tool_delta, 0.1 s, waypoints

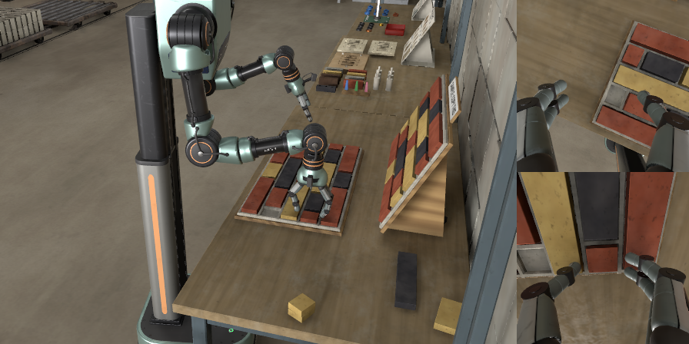R 161 877 1376, 0 100 0, 96 0 -28, 63, tips 0 -41 146, 12 40 147, -12 39 146. L 191 782 1925, 41 91 10, 7 8 -99, 102, tips 0 60 146, 12 -59 147, -12 -59 147. Base. Camera 1791, 0 48 88, 100 0 0

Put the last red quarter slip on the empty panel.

R483502482500500500502t500499500i500500500m500501500 L500500500501499500501t500500500i500500500m500499500 B500500500
